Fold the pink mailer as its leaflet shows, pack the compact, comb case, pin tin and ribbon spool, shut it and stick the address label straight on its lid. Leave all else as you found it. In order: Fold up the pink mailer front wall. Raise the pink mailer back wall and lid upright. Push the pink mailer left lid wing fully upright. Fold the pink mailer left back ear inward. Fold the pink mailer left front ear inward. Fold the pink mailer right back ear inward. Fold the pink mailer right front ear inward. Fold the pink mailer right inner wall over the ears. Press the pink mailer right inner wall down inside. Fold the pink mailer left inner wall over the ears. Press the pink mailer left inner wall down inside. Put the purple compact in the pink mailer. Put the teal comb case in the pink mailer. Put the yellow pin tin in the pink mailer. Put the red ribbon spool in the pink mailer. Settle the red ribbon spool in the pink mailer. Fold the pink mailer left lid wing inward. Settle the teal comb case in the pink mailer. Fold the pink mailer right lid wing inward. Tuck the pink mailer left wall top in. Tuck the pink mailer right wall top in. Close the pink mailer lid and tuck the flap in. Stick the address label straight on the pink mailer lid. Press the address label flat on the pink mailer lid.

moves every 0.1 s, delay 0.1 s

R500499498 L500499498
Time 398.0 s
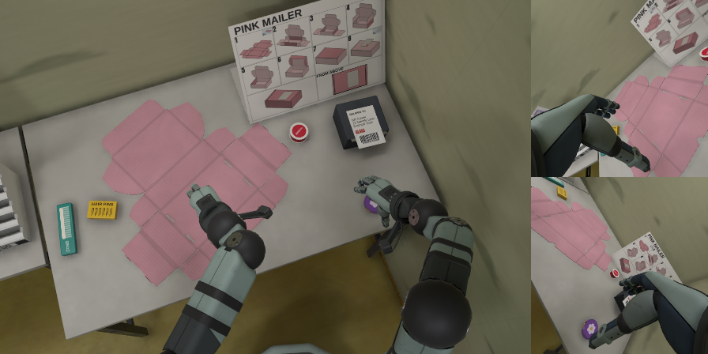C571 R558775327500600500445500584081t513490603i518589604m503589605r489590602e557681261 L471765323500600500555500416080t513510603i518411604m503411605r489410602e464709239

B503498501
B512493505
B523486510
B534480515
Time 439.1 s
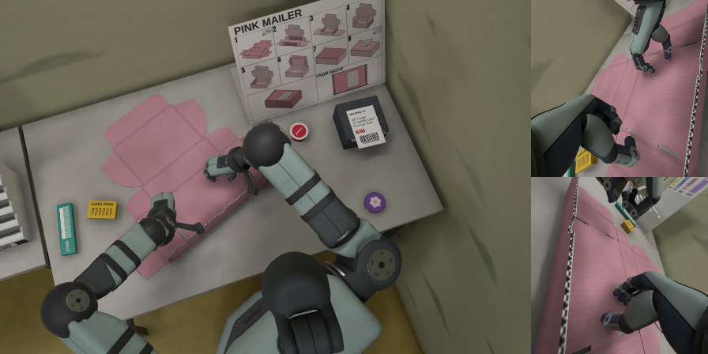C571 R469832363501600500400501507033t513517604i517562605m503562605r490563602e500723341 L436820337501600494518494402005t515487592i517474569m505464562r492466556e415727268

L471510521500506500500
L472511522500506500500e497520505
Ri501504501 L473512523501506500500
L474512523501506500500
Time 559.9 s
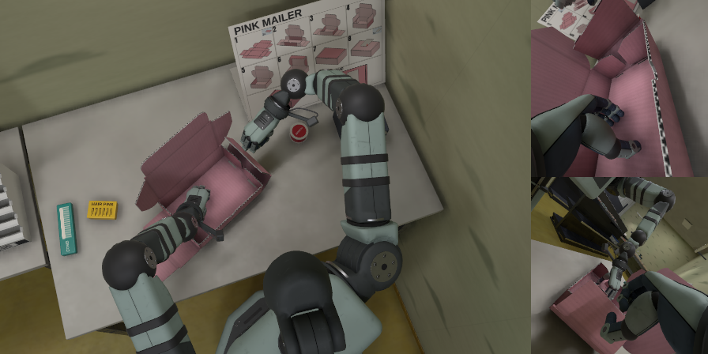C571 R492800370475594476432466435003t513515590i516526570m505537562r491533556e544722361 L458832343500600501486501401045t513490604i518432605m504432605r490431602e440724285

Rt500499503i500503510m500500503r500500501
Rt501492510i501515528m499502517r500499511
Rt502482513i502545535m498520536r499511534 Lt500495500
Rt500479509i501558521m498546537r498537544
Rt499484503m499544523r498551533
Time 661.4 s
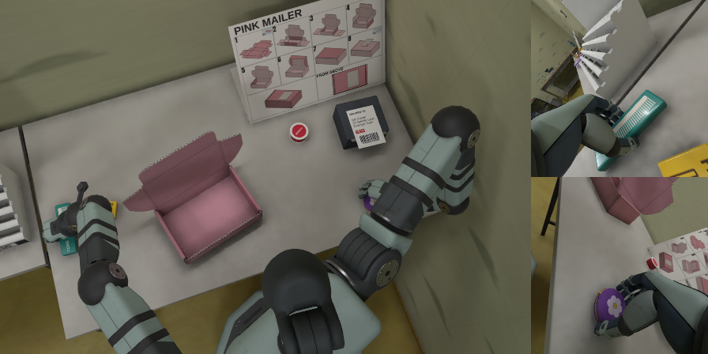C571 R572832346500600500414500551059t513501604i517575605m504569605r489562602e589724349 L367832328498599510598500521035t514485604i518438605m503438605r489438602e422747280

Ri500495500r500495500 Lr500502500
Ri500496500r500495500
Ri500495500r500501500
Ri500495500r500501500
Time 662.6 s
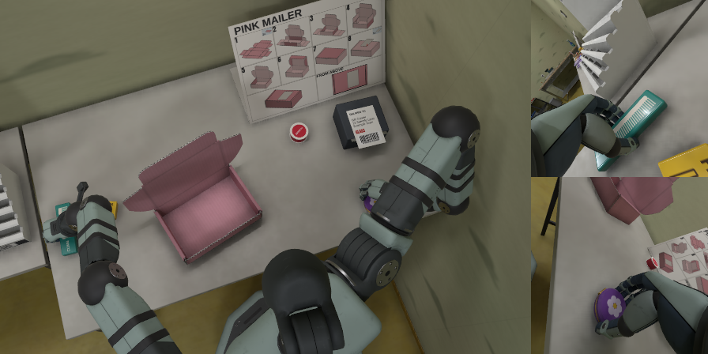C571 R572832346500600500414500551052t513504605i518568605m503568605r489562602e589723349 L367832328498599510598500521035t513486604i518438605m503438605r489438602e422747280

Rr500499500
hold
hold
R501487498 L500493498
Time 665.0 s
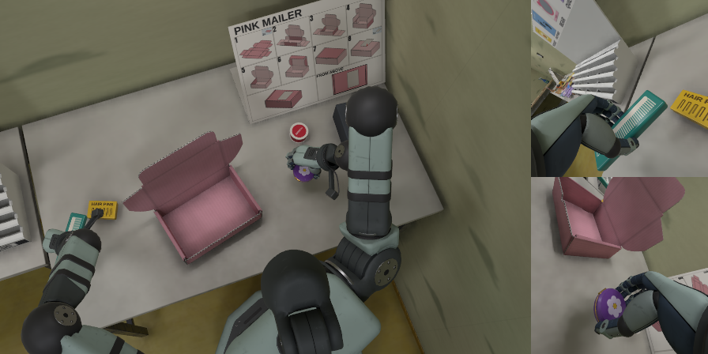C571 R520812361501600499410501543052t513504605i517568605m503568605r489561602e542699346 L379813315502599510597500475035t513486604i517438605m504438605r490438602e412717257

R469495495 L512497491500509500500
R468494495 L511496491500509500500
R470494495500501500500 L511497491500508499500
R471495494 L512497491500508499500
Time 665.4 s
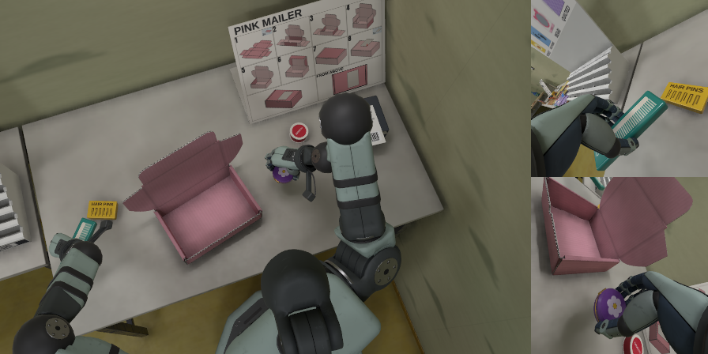C571 R507810360500600499410500545052t513504605i517568605m503568605r489561602e530697340 L384812312504599510593500463035t512486604i517438605m504438605r490438602e411713251

R472497492501501500500 L512497491500509500500
R471499490500501500500 L512497491500509500500
R471500488500502500500 L513498491500509500500
R470500487 L514498492500508500500
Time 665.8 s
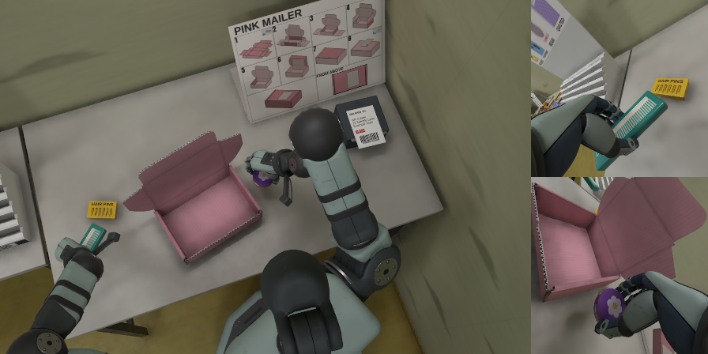C571 R494810356500600499411501546052t513504605i517568605m503568605r489561602e517696332 L389811308505599509587500451035t512486604i517438605m504438605r490438602e410711246

R470499487 L515498492500508500500
R471500488500502500500e475502476 L516497493500508500500
R472500488e485500482 L517498494500507500500
R472501488500502501500e493499489 L517498495500507500500
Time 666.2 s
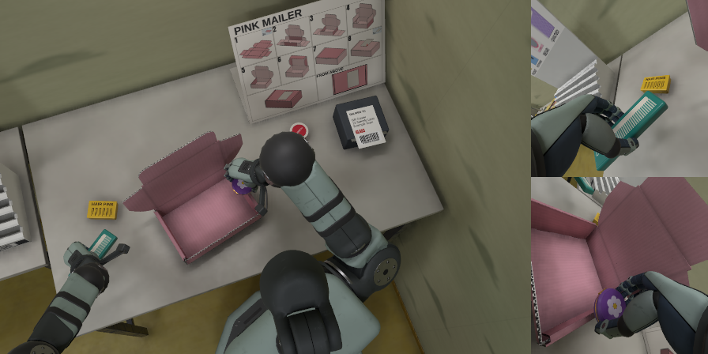C571 R481810351501600499412501548052t513504605i517568605m503568605r489561602e508696323 L396811305506599508581500441035t512486604i517438605m504438605r490438602e410709242

R473503489t500517499m501496500r500501500e496501495 L517497495500507500500
R479512492e493509505 L518497495500507500500
R486522495e491517517 L518498494500507500500t501485497m500504499r500502499
R491528499e492523525 L517498495500507500500
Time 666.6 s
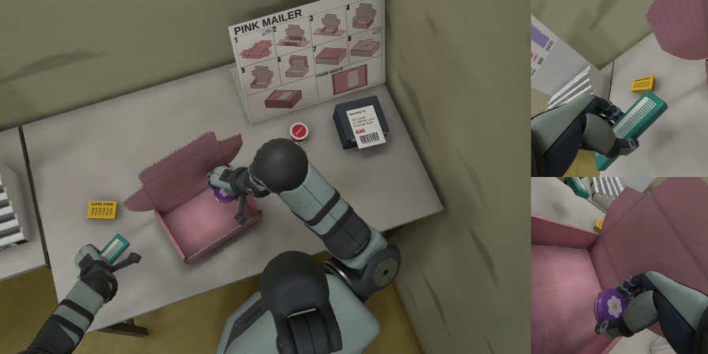C571 R471815348500600499413500549052t513504605i517568605m504568605r489562602e505700324 L403810303507599508574500433035t512486604i517438605m504438605r490438602e410708239

R495530501r500499500 L517499495500507499500
R500531500 L518498494500507500500
R502529498 L517498494500507500500
R502518498 L511498496
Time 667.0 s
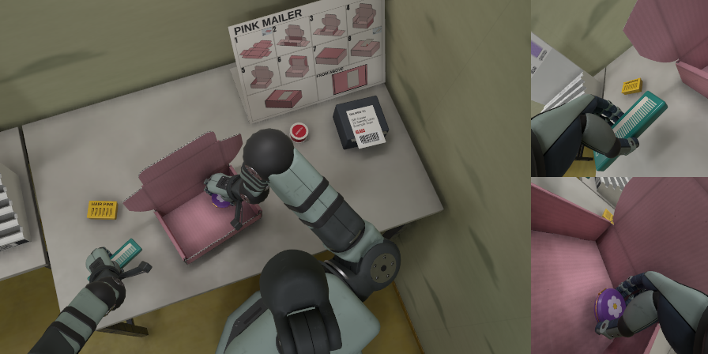C571 R470828348500600499413500549052t513503605i517568605m504568605r489561602e500711332 L410810301508599507567500426035t513485604i517438605m504438605r490438602e410707237

hold
hold
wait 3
R502499500 L502499501
hold
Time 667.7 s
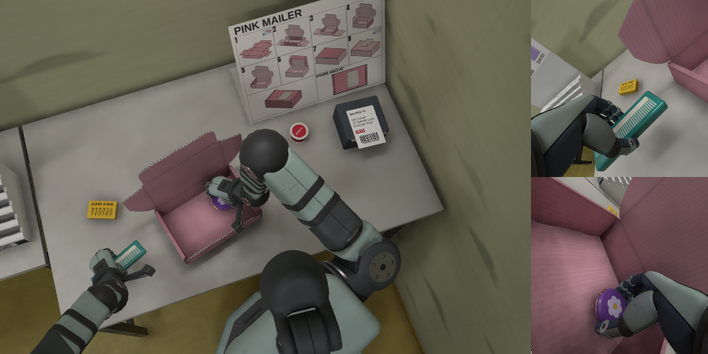C571 R470830348500600499413500549052t513503605i517568605m504568605r489561602e499713333 L410810301508599507566500425035t513485604i517438605m504438605r490438602e410707237

hold
hold
R501500500
R501502500
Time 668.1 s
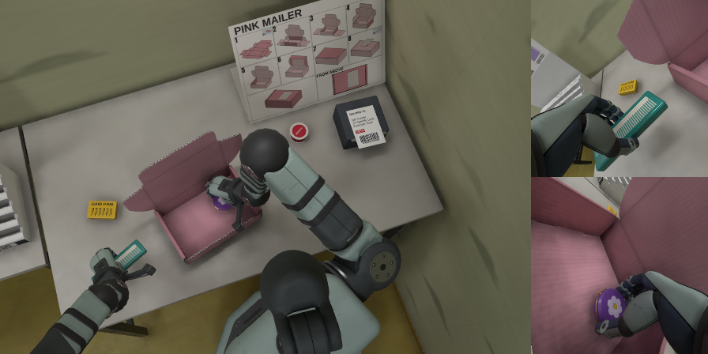C571 R470830348500600499413500549052t513503605i517568605m504568605r489561602e500713333 L411810301508599507566500425035t513485604i517438605m504438605r490438602e410707237

R501503500
R501503500 Li501508498r500501500
R501503500t502517499m500496499
R501503500
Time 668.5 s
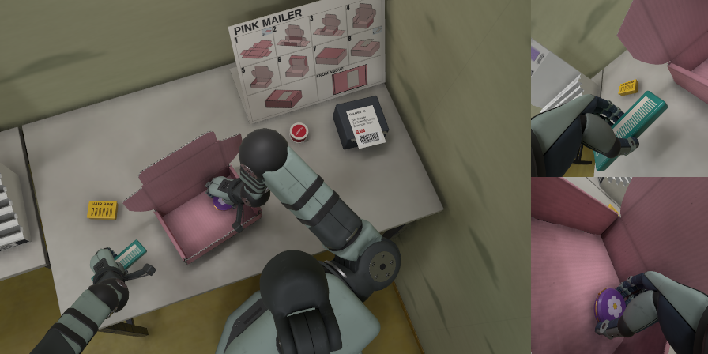C571 R470832348500600499413500549052t513503605i517568605m504568605r489561602e499714334 L411810301508599507566500425035t513485604i518438605m504438605r490438602e410707237

R501502500
R501499499
hold
hold
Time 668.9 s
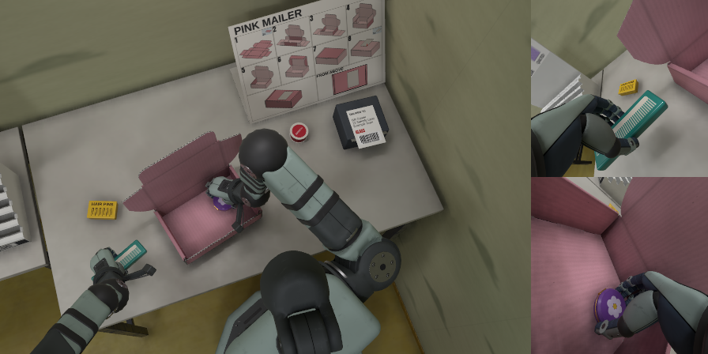C571 R470832348500600499413500549052t514503605i517567605m503567605r489561602e499714334 L411810301508599507566500425035t513485604i518438605m504438605r490438602e410707237

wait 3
R502500500t500511500i500492499m500498500
Rt500502500i500499500m500499500
Rt500499500i500501500m500501500r500501500
hold
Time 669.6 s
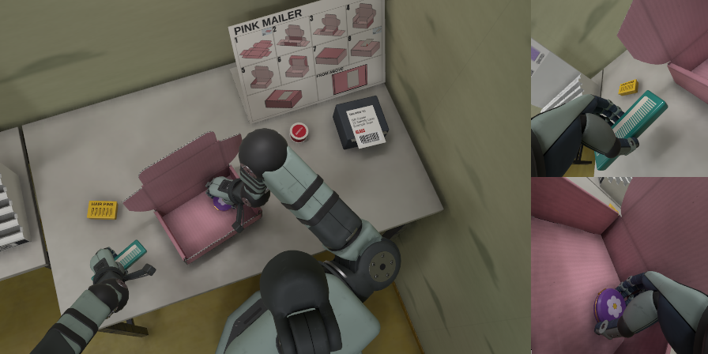C571 R470832348500600499413500549055t514501604i518569605m503569605r489562602e499714334 L410810301508599507566500425035t513485604i518438605m504438605r490438602e410707237

Rt500499500i500501500m500501500r500502500
Rm500501500r500502500
Rt500496500i500504500m500504500r500504500
Rt500494500i500510500m500510500r500510500
Rt499496500r500512500
Rt499500500m500506500r500513500
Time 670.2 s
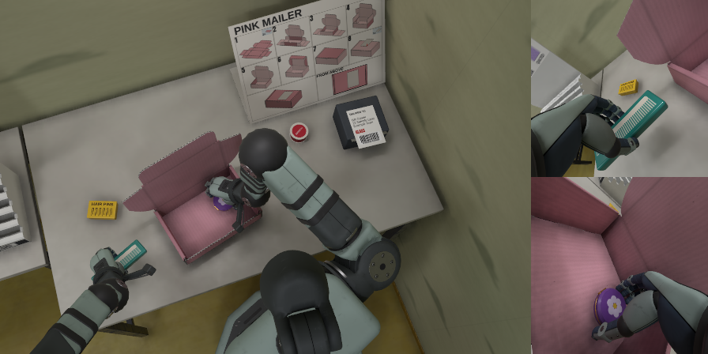C571 R470832348500600499413500549069t513496604i518578606m503577605r489571603e499714334 L411810301508599507566500425035t513485604i518438605m504438605r490438602e410707237

Rt499502500
Rt500503500r500506499
Rt500502500r500504499
hold
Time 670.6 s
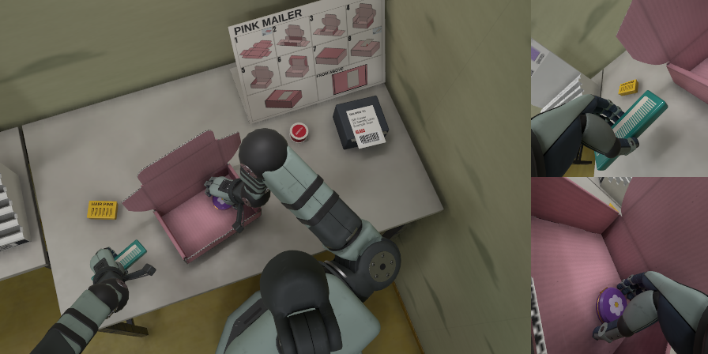C571 R470832348500600499413500549068t513499604i518579605m503579605r489580602e499714334 L411810301508599507566500425035t513485604i518438605m504438605r490438602e410707237

hold
hold
R502486499r501500500 L507499502500501500500
R503473499 L512499504499503500500
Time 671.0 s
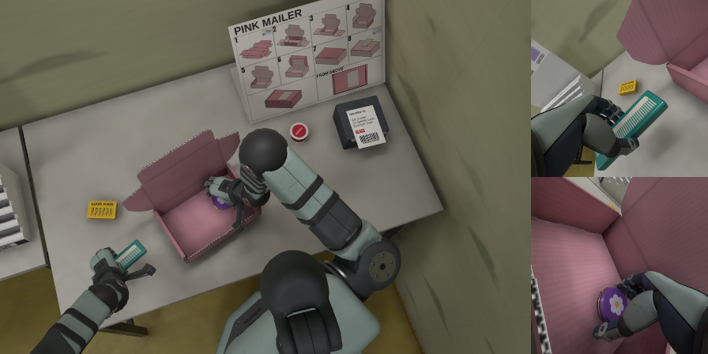C571 R471830348500600499413500549068t513499604i518579605m503579605r489582602e500713333 L411810301508599506566499425035t513485604i518438605m504438605r490438602e411707237

R503467499r500499500 L515498504499504499500
R504469499 L516498504499504499500
R505469498 L516499506499503499500
R506470499 L516501506499503500500
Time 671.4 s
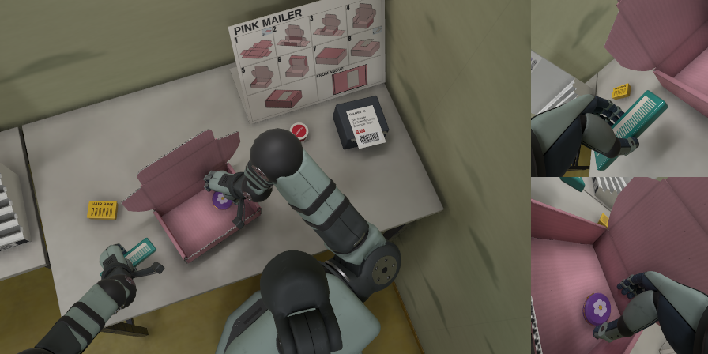C571 R472816347500600499413500549068t513499604i518579605m503579605r490581602e506700327 L418809303510599504561497421035t513485604i518438605m504438605r490438602e413706241

R510478505500501500500 L515501506500504500500
R516487511 L514500506500504499500
R521494516 L514499506499503499500
R523498520500501500500 L514499506499503499500
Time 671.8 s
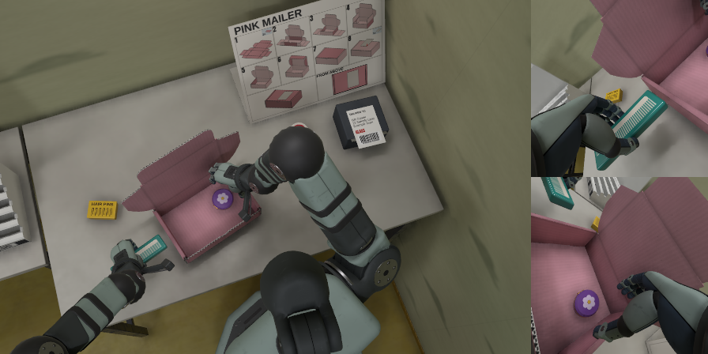C571 R478810351500600500413500550068t513499604i518579605m503579605r489581602e515695328 L423810306511599503557496418035t513485604i518438605m504438605r490438602e415705246

R524500521 L515498506499504499500
R523499521500501499500 L514497505499504499500
R523499519 L513498505
R524500518501501500500 L512500506
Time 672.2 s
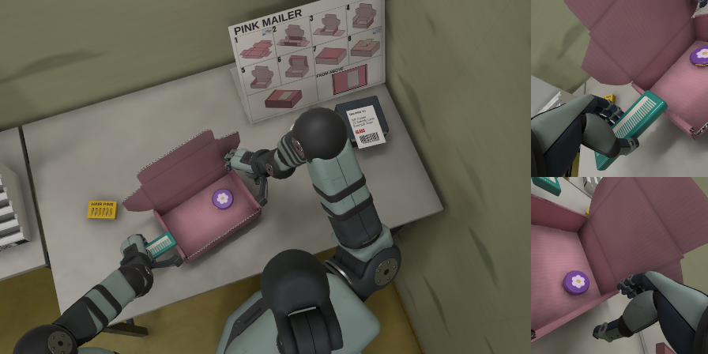C571 R487810360501600499414501551068t513499604i518579605m503579605r489581602e524695336 L429809309512599501553494416035t513485604i518438605m504438605r490438602e417704249

R525501519 L513501506
R524501520500501500500 L513500507
R523501521500501500500 L513499507
R522502521500502500500 L513499507
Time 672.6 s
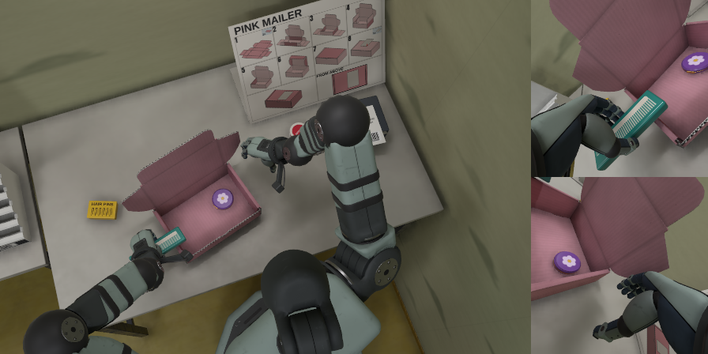C571 R498810369500600500415500552068t513499604i518579605m503579605r489581602e534697342 L434810312512599501553494416035t513485604i518438605m504438605r490438602e421704255

R522504521 L513499507t502485498i499508499
R521506521500501500500 L513499506
R521506522500501500500 L513498506
R521506522500502500500 L513498505
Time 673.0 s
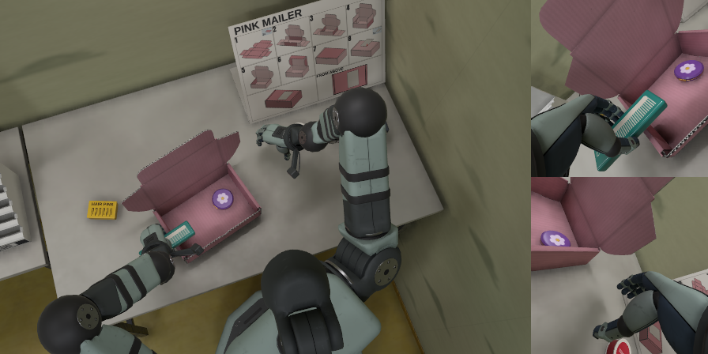C571 R507813379500600499416501554068t513499604i518579605m503579605r489581602e542700347 L440809315512599501553494416035t514485605i518437605m504438605r490438602e426703260

R521507522 L513498505
R520507522501501500500 L513498505
R520507522501501500500 L513498506t499485497i500509498
R521506522500502500500 L513498506
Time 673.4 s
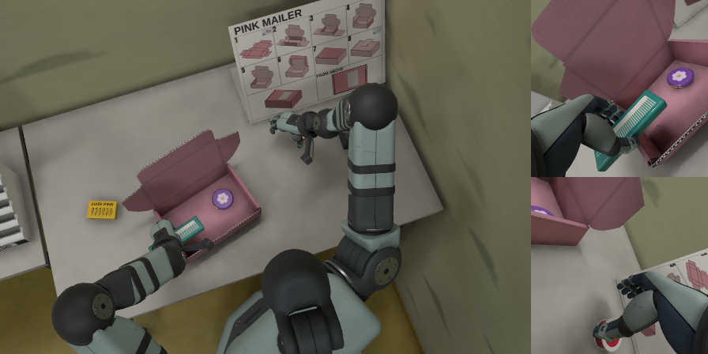C571 R516816389500600500417500556068t513499604i518579605m503579605r489581602e547705352 L446809318512599501553494416035t514485605i518437605m504438605r490438602e431702265

R521505521 L512499506
R518504519500501500500 L512500505
R511503511 L507501502
R504500503
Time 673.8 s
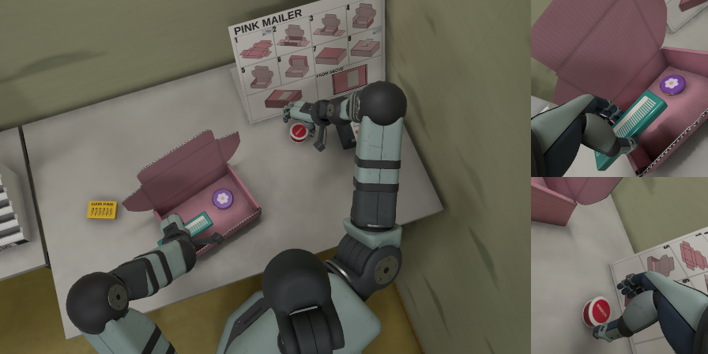C571 R523819397500600499418501557068t513499604i518579605m503579605r489581602e552709355 L450809320512599501553494416035t513485605i518437605m504438605r490438602e435702268

hold
L500499498
hold
hold
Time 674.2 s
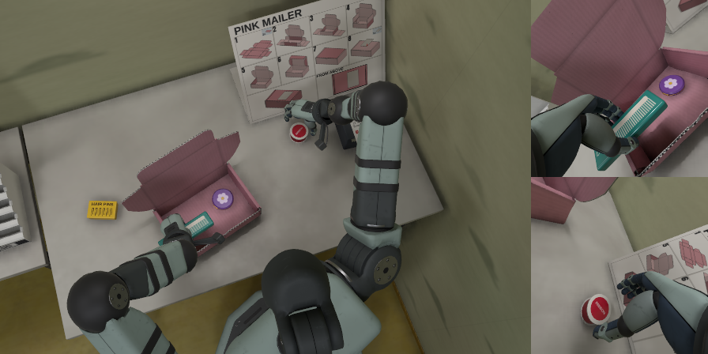C571 R523818397500600499418501557068t513499604i518579605m503579605r489581602e552709355 L450809320512599501553494416035t513485605i518437605m504438605r490438602e435702268

R499499499
hold
hold
hold
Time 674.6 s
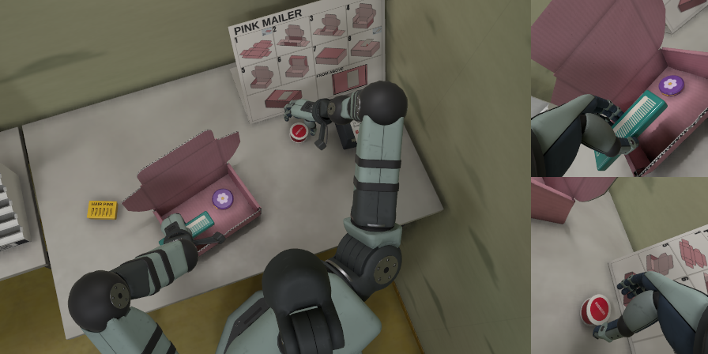C571 R523818397500600499418501557068t513499604i518579605m503579605r489581602e552709355 L450809320512599501553494416035t513485605i518437605m504438605r490438602e435702268

R500499498 L507500504499499500500e503504506
L514501509
L518503512498499499500
L518504512
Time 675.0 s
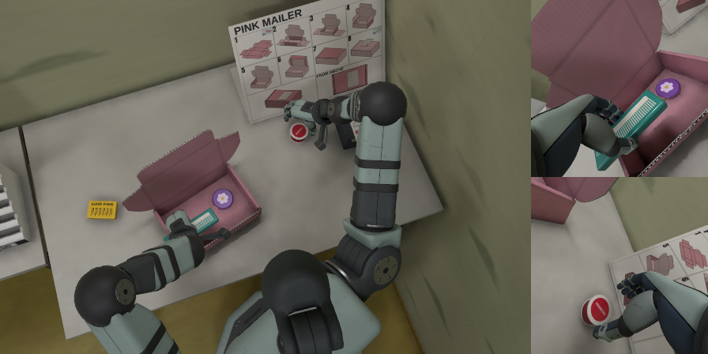C571 R523818397500600499418501557068t513499604i518579605m503579605r489581602e552709355 L455810324513599499554492416035t513485605i518437605m504438605r490438602e439704272

L518503512499499499500
L517504510499499499500
L514509506499499499500
L511514503
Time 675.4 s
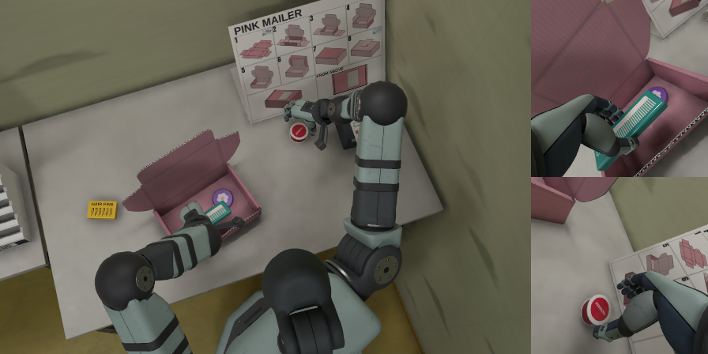C571 R523818397500600499418501557068t513499604i518579605m503579605r489581602e552709355 L462813328514599497555490417035t513485605i518437605m504438605r490438602e444707278

L508518501
L506520501
L503521500e497521513
L501521499e490525511
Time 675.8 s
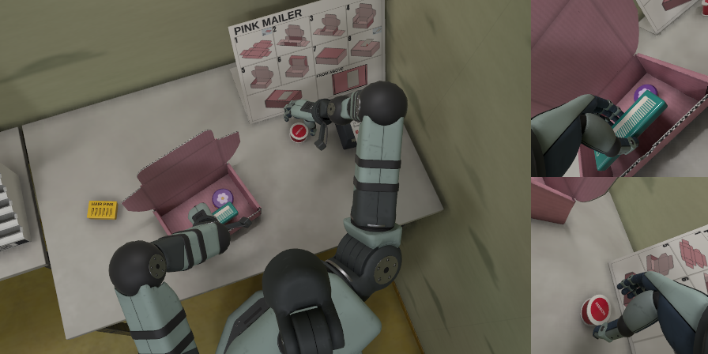C571 R523818397500600499418501557068t513499604i518579605m503579605r489581602e552709355 L465821329514599497555490417035t513485605i518437605m504438605r490438602e446714283

L500522498
L501521498e493524509
L502513499
L501504499
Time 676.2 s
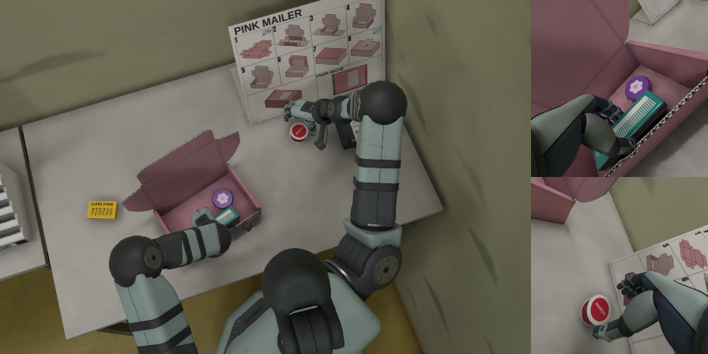C571 R523818397500600499418501557068t513499604i518579605m503579605r489581602e552709355 L465829329514599497555490417035t513485605i518437605m504438605r490438602e443723287

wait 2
L500499498
hold
L499501499
L499502499
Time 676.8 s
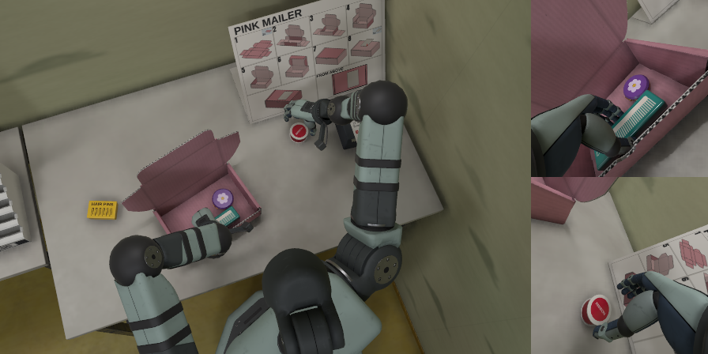C571 R523818397500600499418501557068t513499604i518579605m503579605r489581602e552709355 L465830329514599497555490417035t513485605i518437605m504438605r490438602e443723287

L499503499
L500503499
L500503498e496507500
L500503498
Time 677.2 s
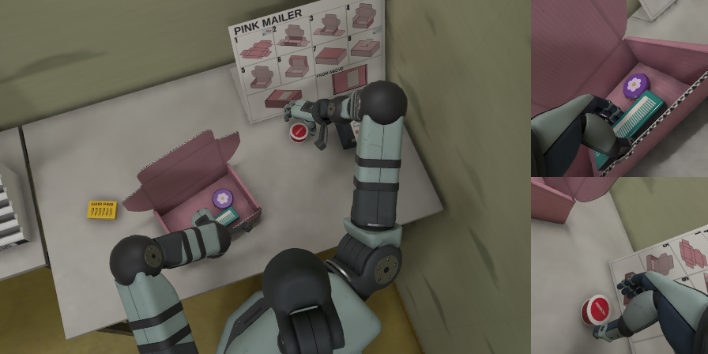C571 R523818397500600499418501557068t513499604i518579605m503579605r489581602e552709355 L465831329514599497555490417035t513485605i518438605m504438605r490438602e442725287

L500499499
hold
hold
L500500498
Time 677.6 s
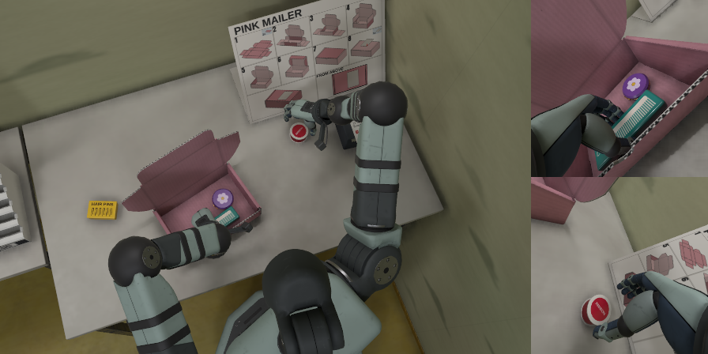C571 R523818397500600499418501557068t513499604i518579605m503579605r489581602e552709354 L465831329514599497555490417035t513485605i518438605m504438605r490438602e442725287

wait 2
Lt499486497m499504499
Lt499493499i500504500m500502500r500501500
Lt501500500i500499500m501500500r500499500
Lt501500500m501499500
Lt500501500i500499500m500499500r500499500
Lm500499500r500499500
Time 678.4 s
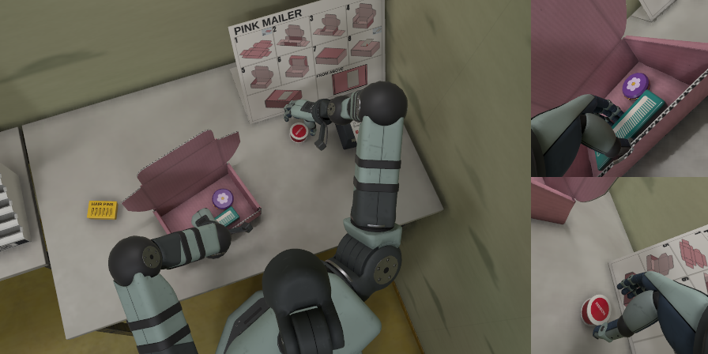C571 R523818397500600499418501557068t513499604i518579605m503579605r489581602e552709354 L465831329514599497555490417038t514487605i518436605m504436605r490437602e442725287

Lt500501500i500499500m500498500r500498500
Lt500505500i500495500m500495500r500494500
Li500495500
Lt499503500m499496500r500496500
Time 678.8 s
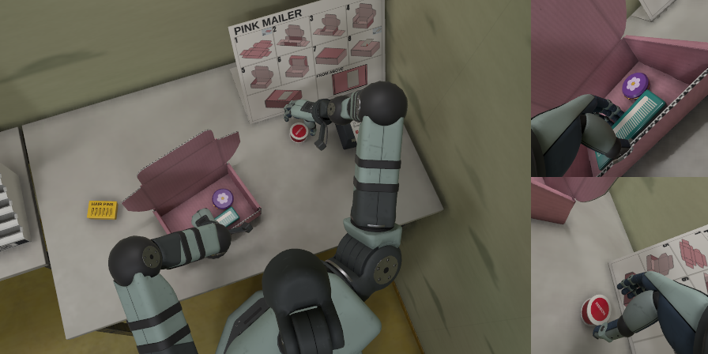C571 R523818397500600499418501557068t513499604i518579605m503579605r489581602e552709354 L465831329514599497555490417044t513490605i518433605m504433605r490433602e442725287

Lm499497500
hold
Lm500498500
Lm500498500
hold
Lt499501499
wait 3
